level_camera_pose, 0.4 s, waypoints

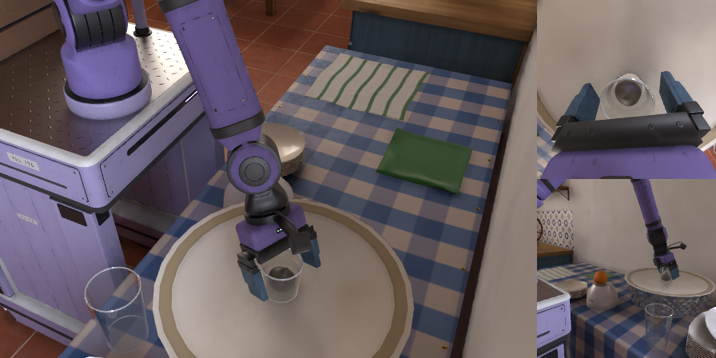R 25 634 510, 25 91 -33, -79 0 -61, 94. Camera 821, 0 65 76, 100 0 0
R506658377525591467421500439094

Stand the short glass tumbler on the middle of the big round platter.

R504649380525591467421500439094
